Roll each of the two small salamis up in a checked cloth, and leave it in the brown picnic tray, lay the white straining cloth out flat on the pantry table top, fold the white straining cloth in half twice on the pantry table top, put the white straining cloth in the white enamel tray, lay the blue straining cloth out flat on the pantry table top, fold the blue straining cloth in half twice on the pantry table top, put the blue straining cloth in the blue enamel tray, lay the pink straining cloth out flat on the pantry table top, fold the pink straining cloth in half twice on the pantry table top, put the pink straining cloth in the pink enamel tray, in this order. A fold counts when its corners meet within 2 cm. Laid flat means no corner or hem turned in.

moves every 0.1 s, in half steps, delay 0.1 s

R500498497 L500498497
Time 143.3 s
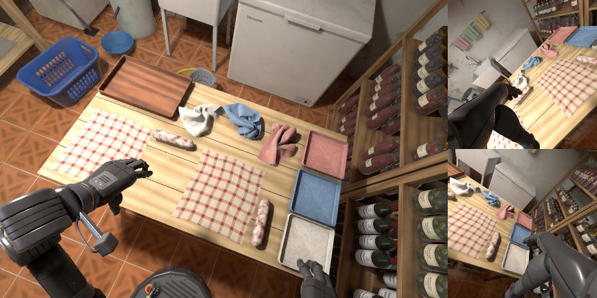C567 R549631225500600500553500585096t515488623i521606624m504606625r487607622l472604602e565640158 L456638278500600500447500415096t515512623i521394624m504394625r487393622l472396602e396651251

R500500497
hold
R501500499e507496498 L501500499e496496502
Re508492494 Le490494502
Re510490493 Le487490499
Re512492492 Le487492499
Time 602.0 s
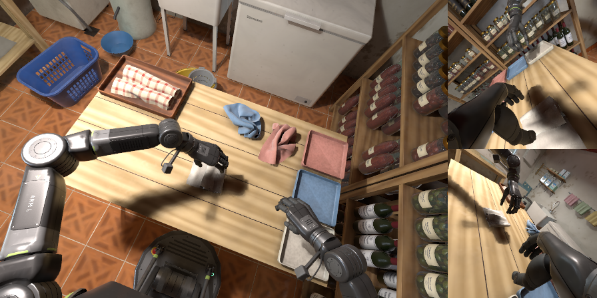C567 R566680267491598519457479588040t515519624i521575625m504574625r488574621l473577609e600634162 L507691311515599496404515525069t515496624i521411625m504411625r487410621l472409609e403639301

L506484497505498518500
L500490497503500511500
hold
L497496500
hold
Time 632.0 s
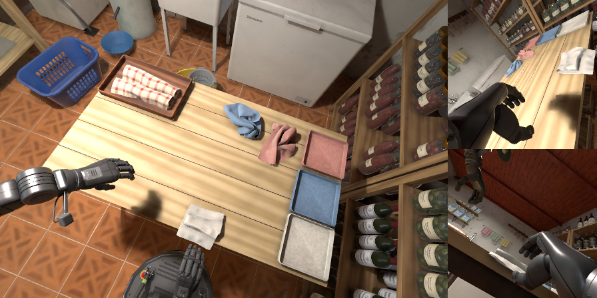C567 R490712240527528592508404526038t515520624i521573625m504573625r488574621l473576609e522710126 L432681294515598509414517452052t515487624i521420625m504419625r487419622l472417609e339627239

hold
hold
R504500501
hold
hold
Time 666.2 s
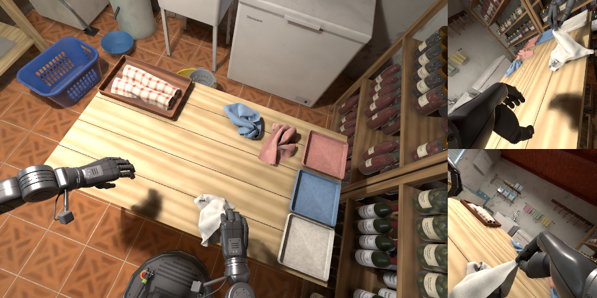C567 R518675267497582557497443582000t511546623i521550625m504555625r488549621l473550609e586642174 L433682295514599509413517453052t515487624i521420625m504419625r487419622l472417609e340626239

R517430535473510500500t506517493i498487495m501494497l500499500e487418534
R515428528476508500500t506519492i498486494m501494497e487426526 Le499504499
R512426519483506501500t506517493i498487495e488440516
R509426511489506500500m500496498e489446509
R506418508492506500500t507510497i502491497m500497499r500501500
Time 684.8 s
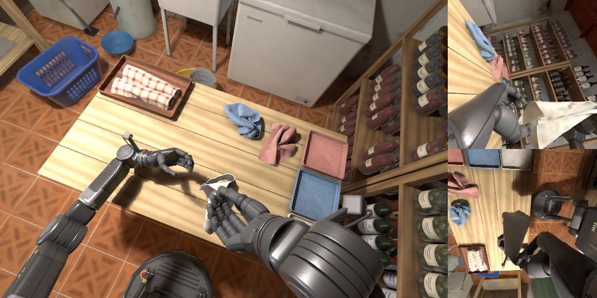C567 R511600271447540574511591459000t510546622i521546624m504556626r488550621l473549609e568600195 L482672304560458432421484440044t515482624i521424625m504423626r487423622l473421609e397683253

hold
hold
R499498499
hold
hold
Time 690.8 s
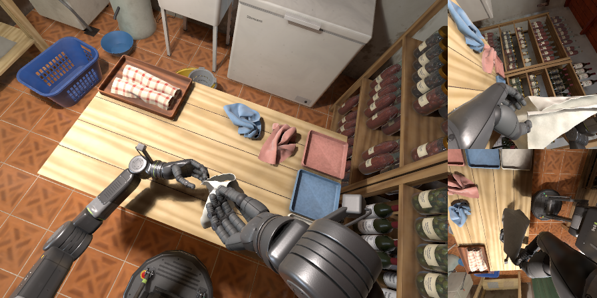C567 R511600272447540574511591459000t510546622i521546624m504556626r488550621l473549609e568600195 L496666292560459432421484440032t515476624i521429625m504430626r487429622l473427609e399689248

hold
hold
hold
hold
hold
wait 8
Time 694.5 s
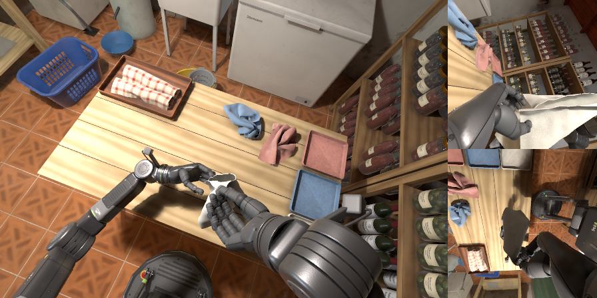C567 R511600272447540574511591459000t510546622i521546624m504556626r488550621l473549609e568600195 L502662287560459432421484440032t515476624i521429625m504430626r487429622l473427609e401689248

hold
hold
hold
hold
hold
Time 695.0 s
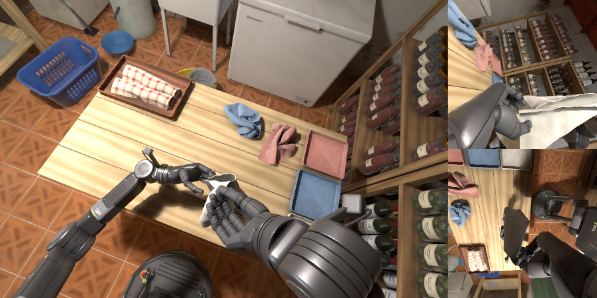C567 R511600272447540574511591459000t510546622i521546624m504556626r488550621l473549609e568600195 L502662287560459432421484440032t515476624i521429625m504430626r487429622l473427609e401689248

hold
hold
hold
hold
hold
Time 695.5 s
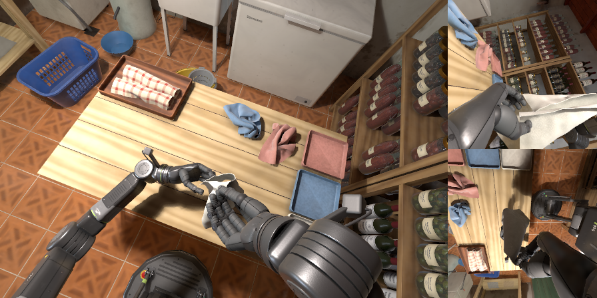C567 R511600272447540574511591459000t510546622i521546624m504556626r488550621l473549609e568600195 L502662287560459432421484440032t515476624i521429625m504430626r487429622l473427609e401689248

hold
hold
hold
hold
hold
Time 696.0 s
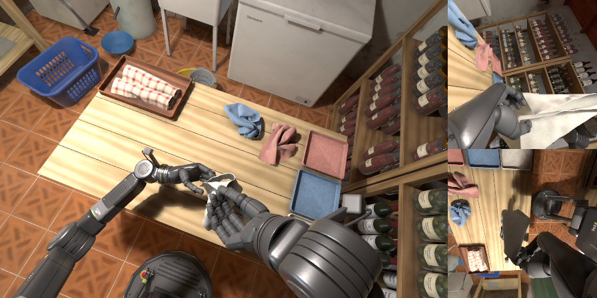C567 R511600272447540574511591459000t510546622i521546624m504556626r488550621l473549609e568600195 L502662287560459432421484440032t515476624i521429625m504430626r487429622l473427609e401689248

hold
hold
hold
hold
hold
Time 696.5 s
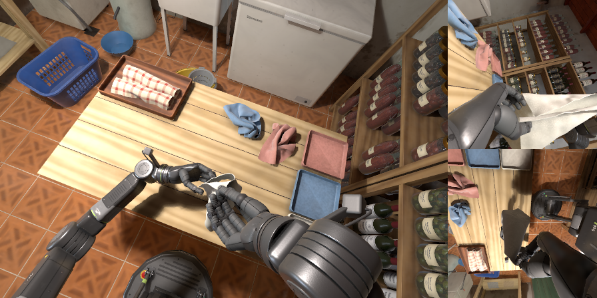C567 R511600272447540574511591459000t510546622i521546624m504556626r488550621l473549609e568600195 L502662287560459432421484440032t515476624i521429625m504430626r487429622l473427609e401689248

hold
hold
hold
hold
hold
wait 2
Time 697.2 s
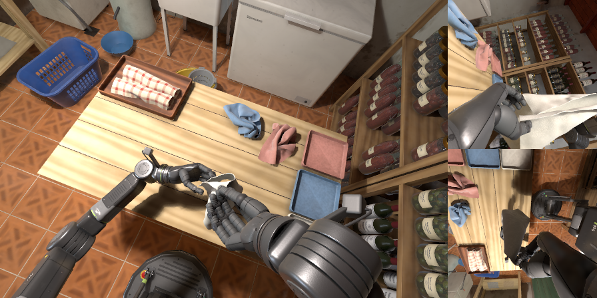C567 R511600272447540574511591459000t510546622i521546624m504556626r488550621l473549609e568600195 L502662287560459432421484440032t515476624i521429625m504430626r487429622l473427609e401689248

hold
hold
hold
hold
hold
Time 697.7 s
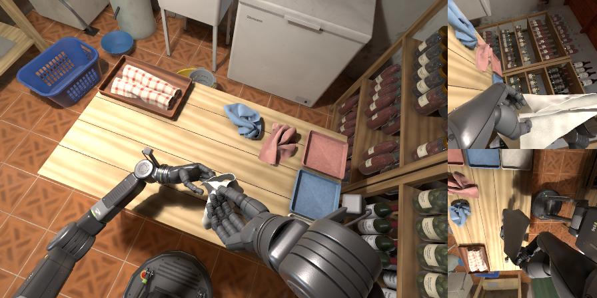C567 R511600272447540574511591459000t510546622i521546624m504556626r488550621l473549609e568600195 L502662287560459432421484440032t515476624i521429625m504430626r487429622l473427609e401689248

hold
hold
hold
hold
hold
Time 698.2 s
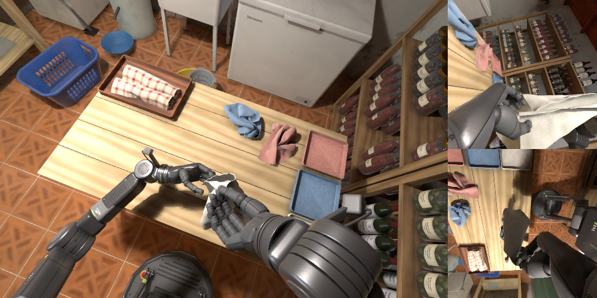C567 R511600272447540574511591459000t510546622i521546624m504556626r488550621l473549609e568600195 L502662287560459432421484440032t515476624i521429625m504430626r487429622l473427609e401689248

hold
hold
hold
hold
hold
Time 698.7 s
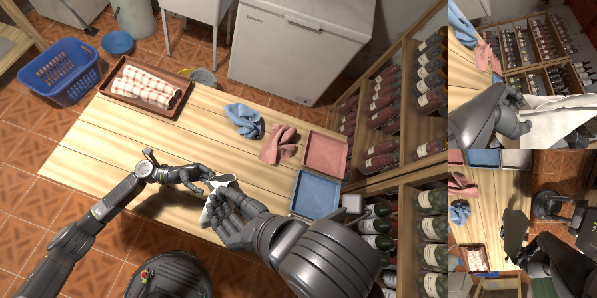C567 R511600272447540574511591459000t510546622i521546624m504556626r488550621l473549609e568600195 L502662287560459432421484440032t515476624i521429625m504430626r487429622l473427609e401689248

hold
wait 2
Li500501500m500502500r500501500
Lt500496500i500505500m500506500r500505500l500505500
hold
Lt500496500i500505500m500506500r500505500l500505500
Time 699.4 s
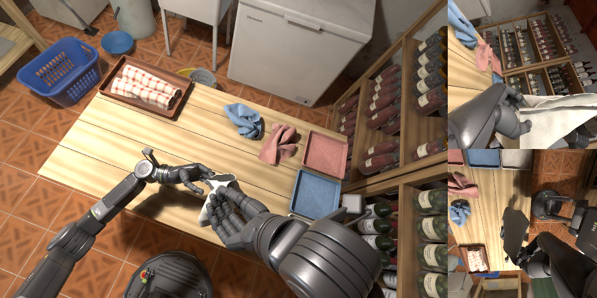C567 R511600272447540574511591459000t510546622i521546624m504556626r488550621l473549609e568600195 L502662287560459432421484440027t515475624i521432625m504433626r487431622l473430609e401689248

Lt500496500i500505500m500506500r500505500l500505500
Lt500496500i500505500m500506500r500505500l500505500
Lt500496500i500505500m500506500r500505500l500505500
Lt500496500i500505500m500506500r500505500l500505500
Lt500496500i500505500m500506500r500505500l500505500
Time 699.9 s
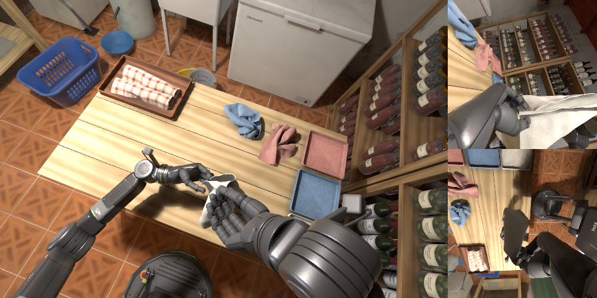C567 R511600272447540574511591459000t510546622i521546624m504556626r488550621l473549609e568600195 L502662287560459432421484440013t515469624i521440626m504442626r487439622l473437609e401689248

Lt500496500i500506500m500506499r500505500l500506500
Lt500496500i500506500m500506499r500505500l500506500
Lt500496500i500506500m500506500r500505500l500506500
Lt500496500i500506499m500505500r500506500l500506500
Lt500495500i500506498r500506500l500506500
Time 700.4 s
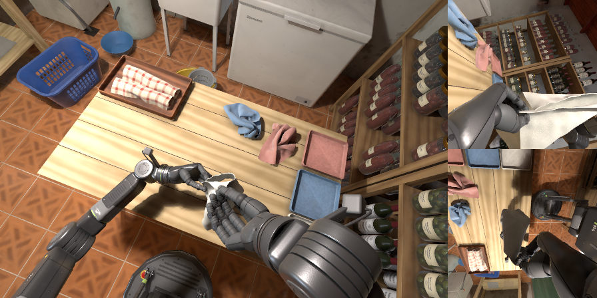C567 R511600272447540574511591459000t510546622i521546624m504556626r488550621l473549609e568600195 L502662287560459432421484440000t515463624i521448626m504451626r487447622l473446610e401689248

Lt500495500r500505500
Lt500494500i500504499
Lt500494499i500502499
Lt501487496i499506498m501504498
Lt502478491i498512495m501506496
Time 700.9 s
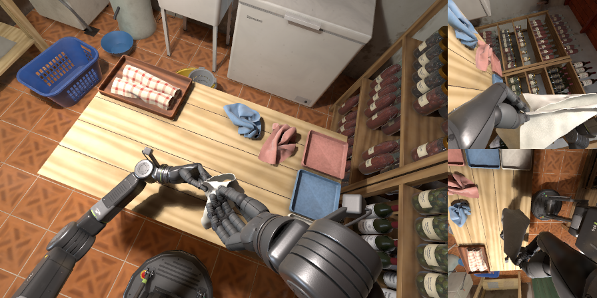C567 R511600272447540574511591459000t510546622i521546624m504556626r488550621l473549609e568600195 L502662287560459432421484440000t515462626i522450626m504452626r487453622l473451610e401689248

Lt502472488i498514494m501508496
Lm501507496
hold
Li497512495
hold
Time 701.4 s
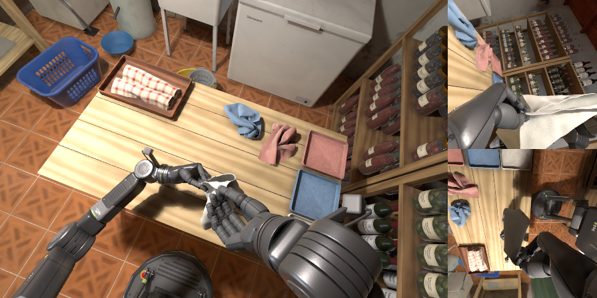C567 R511600272447540574511591459000t510546622i521546624m504556626r488550621l473549609e568600195 L502662287560459432421484440000t515461625i522451625m505454625r487453622l473451610e401689248

hold
hold
hold
hold
hold
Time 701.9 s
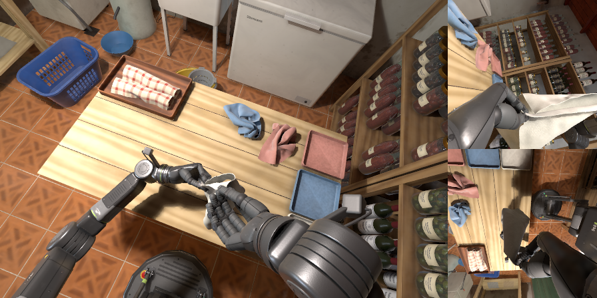C567 R511600272447540574511591459000t510546622i521546624m504556626r488550621l473549609e568600195 L502662287560459432421484440000t514460625i518451625m505454625r487453622l473451610e401689248

hold
hold
hold
hold
hold
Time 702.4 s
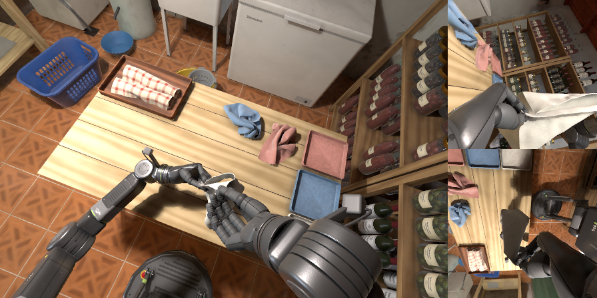C567 R511600272447540574511591459000t510546622i521546624m504556626r488550621l473549609e568600195 L502662287560459432421484440000t514460625i518451625m505454625r487453622l473451610e401689248

hold
hold
hold
hold
hold
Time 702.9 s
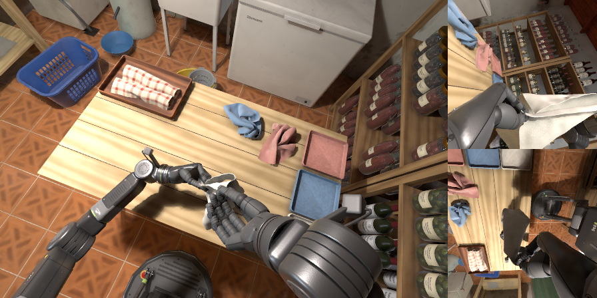C567 R511600272447540574511591459000t510546622i521546624m504556626r488550621l473549609e568600195 L502662287560459432421484440000t514460625i518451625m505454625r487453622l473451610e401689248

hold
hold
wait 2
R498500496499508501500 L493494499503498503500
R501502493497516506500 L484490499506496505500
R502502491496524510500 L476486502512496508500
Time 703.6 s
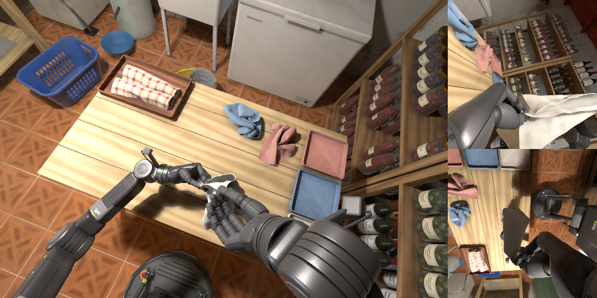C567 R511601271449540576509590458000t510546622i521546624m504556626r488550621l473549609e568600195 L502662287561460432422484439000t514460625i518451625m505454625r487453622l473451610e401689248

R502502489495528512500 L472484501513494509500
R502504489493530513500 L470480503516494509500e458478513
R501504490493532513500 L469480501516494509500
R502504491493532513500e507494487 L470480503516494509500t504474489
R502504491493532513500e506492484 L472482501515494511500
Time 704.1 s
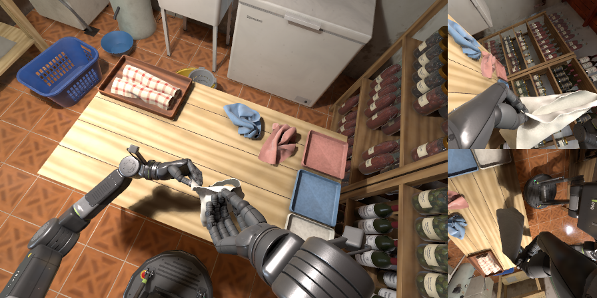C567 R512602270466540585488588454000t510546623i521546624m504555626r488550621l473549609e570601193 L495658288567474431427485434000t514460625i518451625m505454625r487453622l473451610e391685250

R504504490493532513500 L472480501515494511500
R504504490493532513500 L472482501515494511500
R502504491493532513500 L472480501516494509500
R502504491493532513500 L472482501516494509500
R501504490493532513500 L470482500516494509500
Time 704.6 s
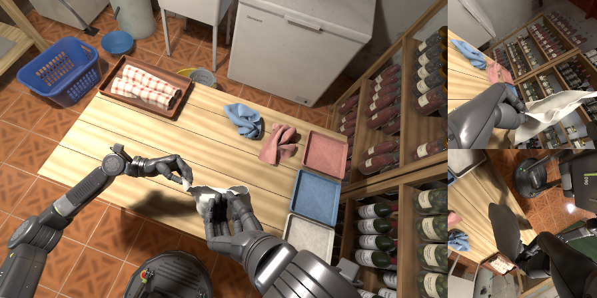C567 R514604268486542590465583456000t509545623i521546624m504555626r488550621l473549609e571599190 L488655289573489433432488428000t514460625i518451625m505454625r487453622l473451610e381679252

R501504490495532514500 L472480498515494511500
R502506491495530514500 L476478497515494511500
R504506490496530516500 L479478497516496512500
R504508490496532516500e505494486 L480480495516496515500
R504510490496532516500 L481476494516494518500
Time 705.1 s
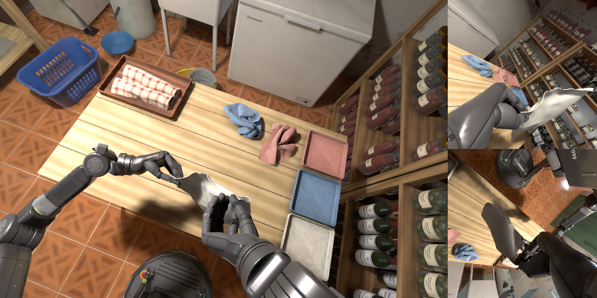C567 R515606266505546589443575465000t510545623i521546624m504555625r488550621l473549609e572599188 L482651289576506436436492423000t514460625i518451625m505454625r487453622l473451610e373673253

R501510490498530517500 L481476491516494518500
R501512490499530516500 L481476491516496518500
R504512490499530516500 L483476492516496518500
R505510491498530517500 L483476492518494516500
R502512491498530517500 L483476492518494516500
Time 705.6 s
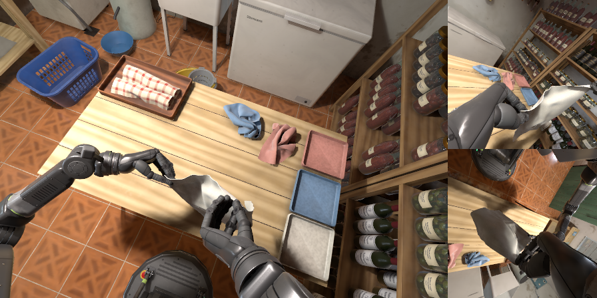C567 R517609265523550584426565482000t510545623i521546624m504554625r488550621l473549609e574598185 L477646288577527442441493419000t514460625i518451625m505453625r487453622l473451610e366663255

R502512491498532517500 L484476491516496518500
R504510490498532517500 L484476491516496518500
R505508491498530517500e502492489 L481476491516494518500
R504510490498530517500 L481476491516494518500
R504512490496530516500 L484476491518496516500
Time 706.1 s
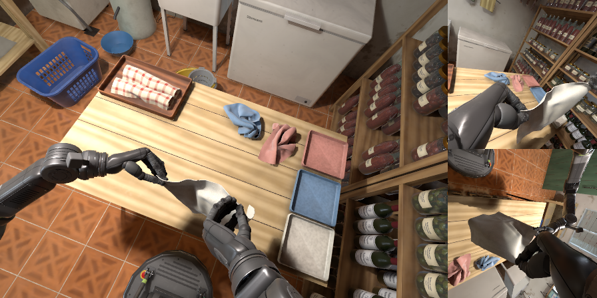C567 R518613263537556574415552503000t510544623i521546624m504554625r488550621l473549609e575598183 L472641287574546451446496416000t514460625i518451625m505453625r487453622l473451610e361653255

R502514491496530516500 L488478489518496516500
R503512494496528519500 L488480489516496515500
R503512494495526523500 L490484488515496516500
R502512491493524526500 L492486488513496515500
R501514493493522526500 L494486486515496514500
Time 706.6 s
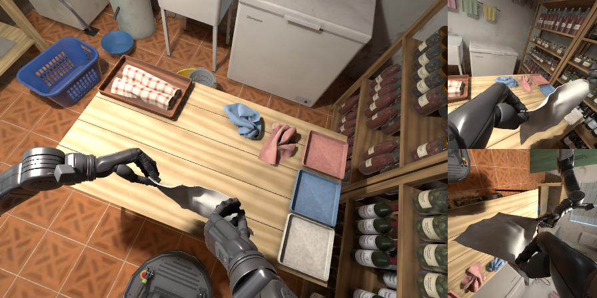C567 R519617261544566561410538523000t510544623i521546624m504554625r488550621l473549609e575598182 L469638285568562462450501413000t514460625i518451625m505453625r487453622l473451610e359646256

R501514493493522526500 L494488486515496511500
R501514493491522524500 L495490485515496511500i501513495e493478499
R501514493491522524500 L497490486513496512500
R501514496493522526500 L494488486515496514500
R501516496493522526500 L494488486515496514500
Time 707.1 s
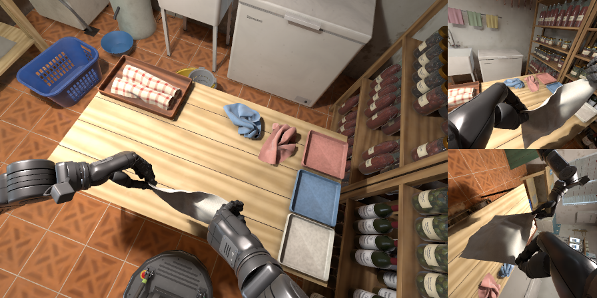C567 R519621259539578549410521538000t510544623i521546624m504554625r488550621l473549609e577601181 L467636283563572472453506412000t514460625i519451625m505453625r487453622l473451610e358641256

R503516494493522526500 L494490486513496512500
R501516493493522526500e509510487 L494490486513496512500
R501514493493522526500e508508486 L494490486513496512500
R501514493493522526500 L495488485516496512500
R501516493493522526500 L497490486516496512500
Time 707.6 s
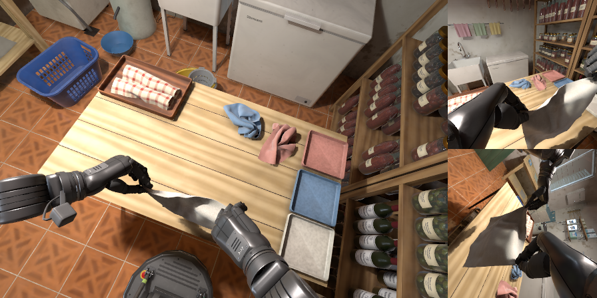C567 R519626258527590535417503556000t510544623i521546624m504554625r488550621l473549609e580604178 L465634280554582485455513411000t514460625i519451625m505453625r487453622l473451610e359637257

R503516494491524524500 L495490487513496512500
R503516494491524524500 L495490487513496512500
R503514494493522526500 L494490486513496512500
R503512494495516520500 L495492487510496509500
R503508494495512514500 L497494492507498507500
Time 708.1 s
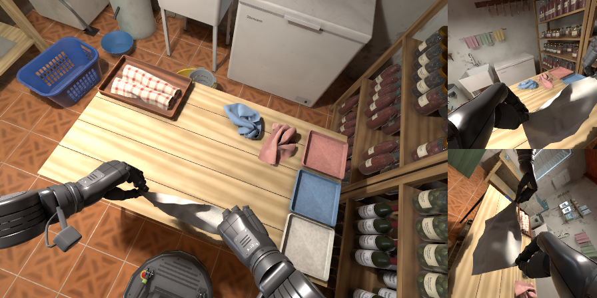C567 R519631257513596525429491570000t510544623i521546624m504554625r488550621l473549609e582608175 L464632278547588496457519412000t514460625i519451625m505453625r487453622l473451610e361633259

hold
L499498499501500501500
L499498499
hold
hold
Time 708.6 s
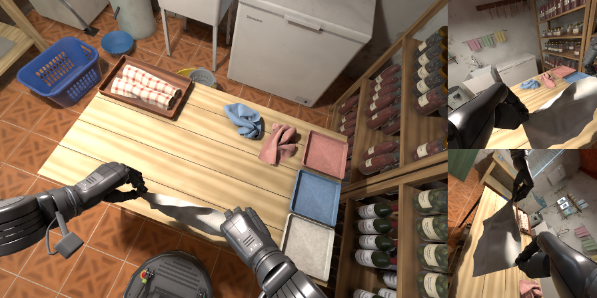C567 R519632256508597522434489574000t510544623i521546624m504554625r488550621l473549609e583609174 L463632277544590499457520412000t514460625i519451625m505453625r487453622l473451610e362632259

hold
hold
hold
hold
hold
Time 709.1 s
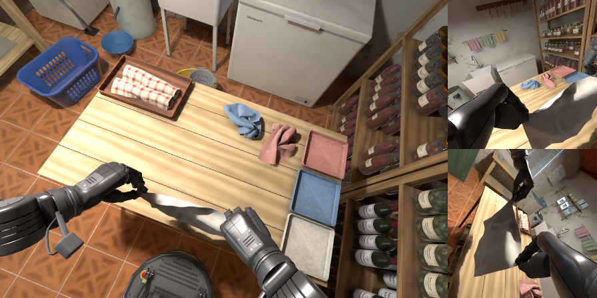C567 R519632256508597523434489574000t510544623i521546624m504554625r488550621l473549609e583609174 L463632277544590499457520412000t514460625i519451625m505453625r487453622l473451610e362632259

hold
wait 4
R498510493499500501500 L497508494
R497520489494500503500 L495520490
R497532489492500503500 L494532486
R497538489489500503500 L495540485
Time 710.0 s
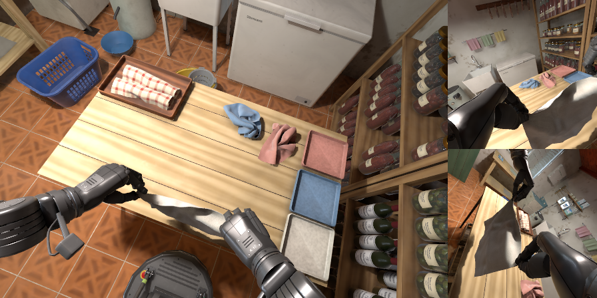C567 R518634255508597521434489574000t510544623i521546624m504554625r488550621l473549609e583610174 L463634277544590499457520412000t514460625i519451625m505453625r487453622l473451610e361633258

R498544490492500503500e505510494 L497544489499500501500
R498544493493502505500 L497544494497500503500
R501544499494502503500 L499542499497500503500
R502544504496502502500 L500544503496500504500
R503544508497502500500 L503542508496500504500
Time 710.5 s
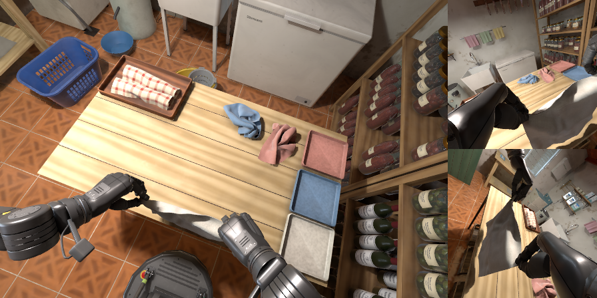C567 R518645253505599514435493575000t510544623i521546624m504554625r488550621l473549609e584613173 L462645275543590498457518412000t514460625i519451625m505453625r487453622l473451610e357637256

R505542513497502500500 L506540514496500504500
R508540518497502503500 L508540518496498504500
R508536521497502503500 L508538521496498504500
R509536525496504502500 L509536525496500504500e509508505
R510532528 L510534528496500504500
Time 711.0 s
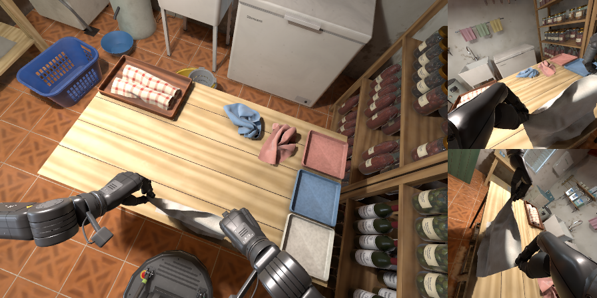C567 R519656257504599511436494577000t510544623i521546624m504554625r488550621l473549609e585618176 L463656279539592495457513411000t514460625i519451625m505453625r487453622l473451610e359642257

R510532528499502501500 L510532528496500504500
R511534526499502501500e494510519 L510532528496500504500
R512536528497504500500e494508519 L510532528496500504500
R512532528497504500500e494508519 L510534528496498504500
R511534526497502503500 L511534526496498504500
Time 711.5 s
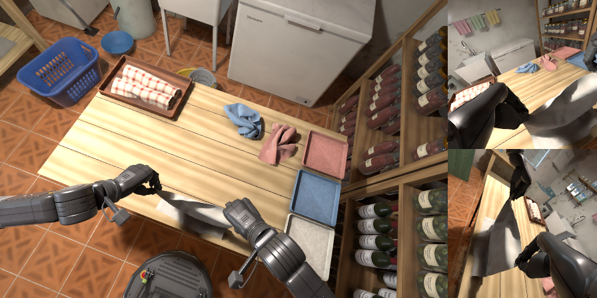C567 R522665265503600508438496578000t510544623i521546624m504554625r488550621l473549609e583621181 L466665286536593491456508410000t514460625i519451625m505453625r487453622l473451610e362644258

R510532528497502503500 L511530529496500504500
R510534528 L511534526496500504500
R511534529497504500500 L510534528496500504500
R512532528 L511532529496500504500
R511532529499504501500 L511532532496500504500
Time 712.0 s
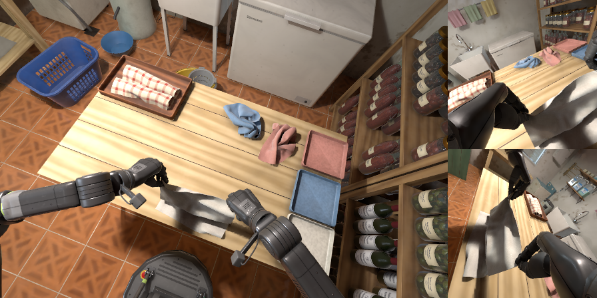C567 R525675273502600505440497580000t510544623i521546624m504554625r488550621l473549609e581626186 L469674294532594487457502410000t514460625i519451625m505453625r487453622l473451610e367647260

R511532529497504503500 L511532529496498504500
R513532531496504502500 L511532529496498504500
R513530531496504502500 L513530531497500506500
R511528532497504500500 L514530532496500507500
R511528532497504500500 L514530532495500506500
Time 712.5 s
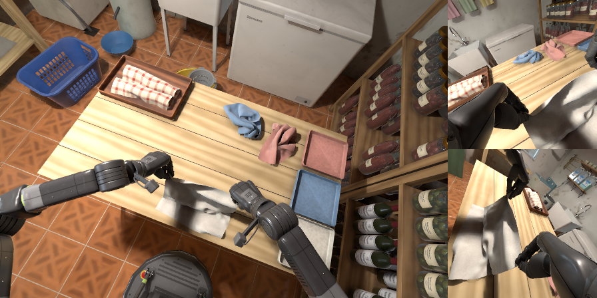C567 R528683281500600501443499582000t510544623i521546624m504554625r488550621l473549609e578630192 L472683302528595483457497410000t514460625i519451625m505453625r487453622l473451610e373650263

R511528532499504501500t506511497m500497499r500499500e483512528 L511528532496500504500
R511530532497504503500t506509497 L511530532496500504500
R513528531496504502500 L513528531496500504500
R513530531t506512496i499495498m500496498 L511528532496500504500
R513530531497504500500t506510497i500496498m500497498 L511528532496500504500e536500508
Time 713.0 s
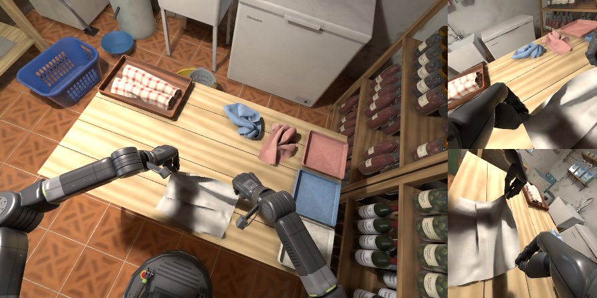C567 R531691289499600498445501584000t510544623i521546624m504554625r488549621l473549609e574634199 L475691311523595478457490410000t514460625i519451625m505453625r487453622l473451610e382653265

R513530531497504500500t506512496i500495498r500499499 L513528531496500504500
R513528531497504500500t507514495i499494497m500496498 L514526532497500506500
R513530531496504502500t507517494i499493497 L513530533496500507500
R513528533496506502500t507519493i498492497m500495498l500499500 L513528533496500507500
R511528535497506500500t507521492i499491496m500494498 L513526533496500507500
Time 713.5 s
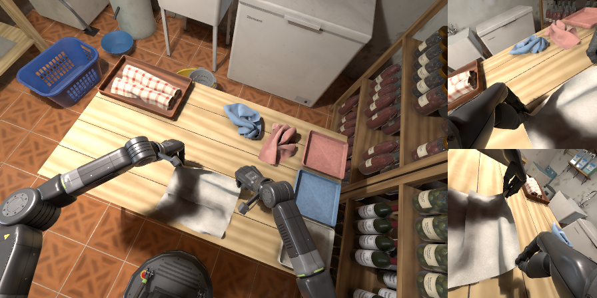C567 R535700298498600494448504585000t510544623i521546624m504554625r488548620l473549609e567640206 L478699319519595474457484411000t514460625i519451625m505453625r487453622l473451610e392654267

R511526535497506500500t507521490i498490495 L514526535496500507500
R513524533496508502500t508521491m501493497 L516524536496500510500
R514524532496508502500 L514522535498502509500
R509518525t506515493i497495498 L512518525499502507500
R506512517499502499500i497496498 L506512517499500504500
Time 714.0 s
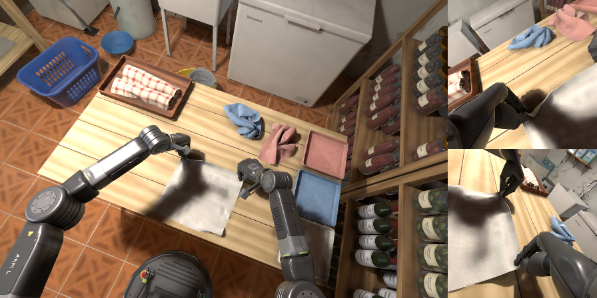C567 R538707307495599490453506588000t513552621i523541622m504556626r488548620l473548609e556645215 L482707329512595470458477412000t514460625i519451625m505453625r487453622l473451610e408653268

Rt504510495i497497498m501492496 L502504507
Rt504503499i498499499m501494497r500501500
Rt505501500i499499500r500501501
hold
Rm500493497
